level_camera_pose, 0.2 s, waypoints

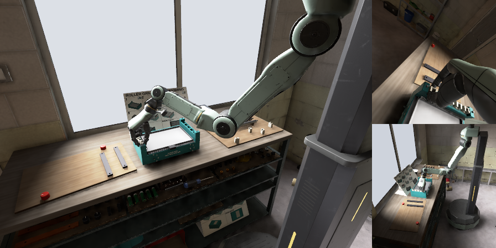R -228 512 829, 2 100 1, -94 2 -35, 2, tips 20 41 148, 22 69 150, 8 54 76, -13 51 67. Base. Camera 633, 0 44 90, 100 1 0
R443628457502600501406502465002t500500500i500500500m500500500r500500500 B500500500

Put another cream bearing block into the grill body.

R443629457502600501406503465000t500501499m500500501r500499500
